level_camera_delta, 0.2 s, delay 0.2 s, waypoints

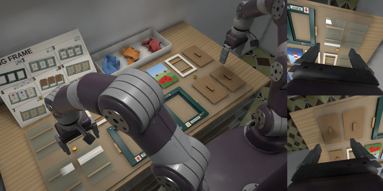R 382 681 777, 0 100 0, -82 0 -57, 94. L -218 670 348, 0 100 0, -82 0 -57, 94. Base. Camera 849, -1 78 63, 100 2 0

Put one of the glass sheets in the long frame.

R500507500500500500500 L500508500 B501499500
